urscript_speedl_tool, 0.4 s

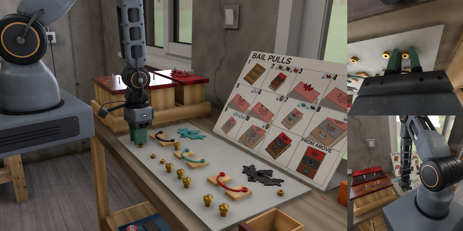R -109 355 840, 0 100 0, -49 0 87, 22. Base. Camera 376, 0 32 95, 100 0 0

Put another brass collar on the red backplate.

speedl(in_tool([0.000, 0.000, 0.000, 0.00, 0.00, 0.00]), a=5)
rq_move(255)
set_base([0.000, 0.000, 0.000])
